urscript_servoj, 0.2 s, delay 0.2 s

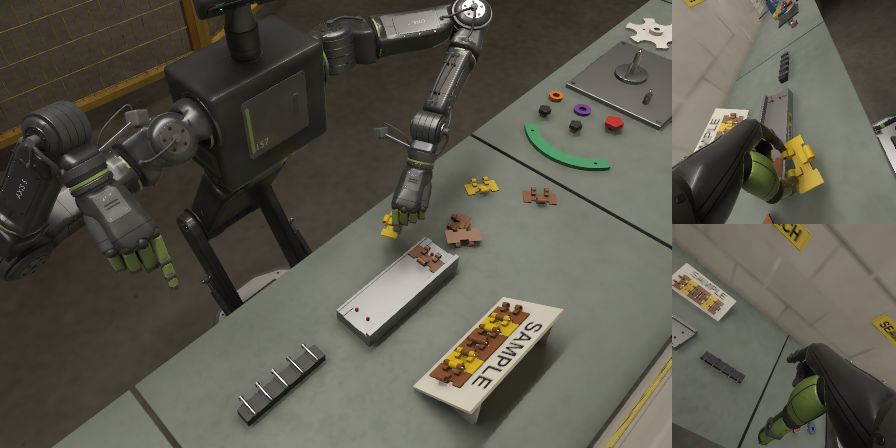R joints 35 83 26 121 96 -114 30, 296 -404 401, 0 0 -100, 100 0 0, 72, tips 15 -12 123, 15 106 124, 6 44 75, -10 40 66, -21 39 60. L joints 98 62 -119 133 71 -35 9, 339 136 88, 0 1 -100, -41 91 1, 22, tips 15 -21 124, 16 -71 125, 7 -44 63, -10 -42 56, -22 -41 51. Torso joints 461. Base. Camera 872 -555 1066, -49 45 -75, 70 72 -3
servoj([0.6165, 1.4502, 0.4465, 2.1035, 1.6827, -1.9907, 0.5288]) # right
rq_move(64) # right
set_thumb([0.015, -0.012, 0.123]) # right
set_index([0.015, 0.106, 0.124]) # right
set_middle([0.006, 0.044, 0.075]) # right
set_ring([-0.010, 0.040, 0.066]) # right
set_little([-0.021, 0.039, 0.060]) # right
servoj([1.7127, 1.0896, -2.0845, 2.3156, 1.2407, -0.6069, 0.1640]) # left
rq_move(198) # left
set_thumb([0.015, -0.021, 0.124]) # left
set_index([0.016, -0.071, 0.125]) # left
set_middle([0.007, -0.044, 0.063]) # left
set_ring([-0.010, -0.042, 0.056]) # left
set_little([-0.022, -0.041, 0.051]) # left
set_torso([0.461])
set_base([0.000, 0.000, 0.0000])

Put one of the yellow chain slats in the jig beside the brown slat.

set_index([0.016, 0.106, 0.124]) # right
set_ring([-0.010, 0.041, 0.066]) # right
servoj([1.5512, 0.9906, -1.9069, 2.3461, 0.7822, -0.8810, 0.9481]) # left
rq_move(237) # left
set_thumb([0.016, -0.036, 0.120]) # left
set_index([0.017, -0.056, 0.121]) # left
set_ring([-0.010, -0.044, 0.055]) # left
set_little([-0.021, -0.042, 0.051]) # left
